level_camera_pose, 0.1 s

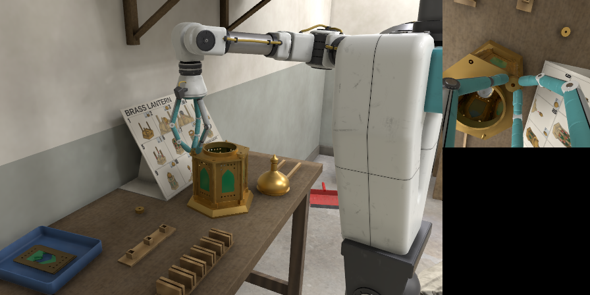R -81 333 936, 0 100 0, -70 0 72, 17, tips 0 -20 199, 10 5 199, -10 9 199. Base. Camera 511, 0 33 94, 100 1 0
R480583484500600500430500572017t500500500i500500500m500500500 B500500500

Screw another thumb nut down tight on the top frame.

R480583484500600500425500566002t500515496i481494492m516480491
